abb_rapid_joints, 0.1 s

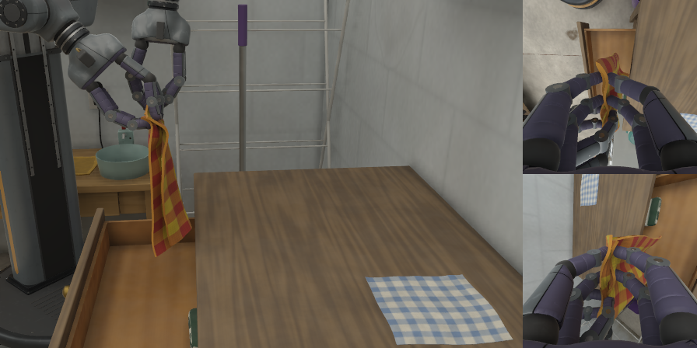R joints 60 71 -68 104 -102 41 -18, 700 -209 1026, 61 36 -71, -40 -63 -66, 2, tips 22 -7 176, 22 13 176, -22 10 176, -22 -10 176. L joints 86 9 -87 63 -90 83 98, 644 -142 1031, 0 -15 -99, 72 69 -11, 2, tips 22 2 176, 22 -19 177, -22 -18 177, -22 3 176. Torso joints 704. Camera 1467 -866 1314, -57 73 -38, 79 62 1
T_ROB_R: MoveAbsJ [59.8,70.9,-68.0,104.3,-102.4,41.0,-17.7], vmax, fine, tool0;
T_ROB_R: g_MoveTo 1.7;
T_ROB_R: Set_thumb [22.0,-7.5,176.2];
T_ROB_R: Set_index [22.1,13.4,175.9];
T_ROB_R: Set_middle [-22.1,10.4,176.0];
T_ROB_R: Set_ring [-22.1,-10.3,176.0];
T_ROB_L: MoveAbsJ [85.6,9.5,-86.9,63.3,-89.7,83.0,97.6], vmax, fine, tool0;
T_ROB_L: g_MoveTo 1.6;
T_ROB_L: Set_thumb [21.7,1.9,175.7];
T_ROB_L: Set_index [22.1,-18.9,176.7];
T_ROB_L: Set_middle [-22.1,-18.2,176.9];
T_ROB_L: Set_ring [-22.1,3.3,176.5];
Set_torso [704.3];

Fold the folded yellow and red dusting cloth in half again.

T_ROB_R: MoveAbsJ [59.8,70.9,-67.9,104.3,-102.4,41.1,-17.6], vmax, fine, tool0;
T_ROB_R: g_MoveTo 0.0;
T_ROB_R: Set_thumb [21.9,27.4,153.9];
T_ROB_R: Set_index [22.1,-35.1,143.3];
T_ROB_R: Set_middle [-22.1,-37.7,142.1];
T_ROB_R: Set_ring [-22.1,36.9,142.4];
T_ROB_L: MoveAbsJ [85.6,9.5,-86.9,63.2,-89.7,83.1,97.6], vmax, fine, tool0;
T_ROB_L: g_MoveTo 0.0;
T_ROB_L: Set_thumb [22.6,-15.2,166.8];
T_ROB_L: Set_index [22.1,7.2,165.4];
T_ROB_L: Set_middle [-22.1,9.0,164.7];
T_ROB_L: Set_ring [-22.1,-22.5,161.7];
